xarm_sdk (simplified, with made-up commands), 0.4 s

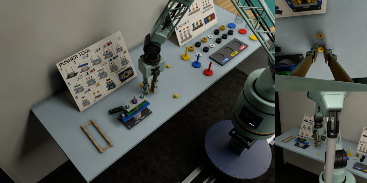R 475 -486 26, 0 0 -100, -97 23 0, 26. Base. Camera 1187 209 1197, -42 -48 -77, -75 66 0
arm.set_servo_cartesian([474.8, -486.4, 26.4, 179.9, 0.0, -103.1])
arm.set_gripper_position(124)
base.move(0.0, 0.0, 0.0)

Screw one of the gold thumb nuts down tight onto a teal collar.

arm.set_servo_cartesian([474.8, -486.5, 30.3, 179.9, 0.0, -103.1])
arm.set_gripper_position(2)
base.move(0.1, 0.0, 0.0)
